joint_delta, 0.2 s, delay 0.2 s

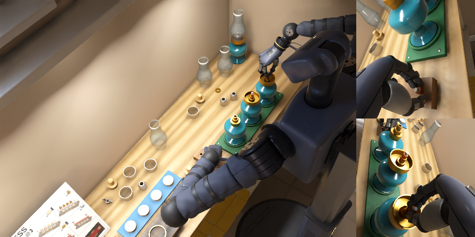R joints 71 78 -90 106 112 -48 -55, 440 -308 200, -2 1 -100, 36 93 0, 6, tips 16 34 124, 24 55 126, 6 56 126, -10 42 59, -21 41 53. L joints 37 56 -87 119 23 -36 32, 352 132 42, 0 0 -100, -63 78 0, 21, tips 15 -29 124, 24 -65 125, 7 -65 125, -10 -40 66, -21 -39 60. Torso joints 858. Base. Camera -246 708 1479, 50 -34 -79, -68 -73 -11

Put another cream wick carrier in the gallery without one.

R500501500500500500500499r500500500l500500500 L504500497498506503493490t500495500i500503500m500504500r500500500l500500500
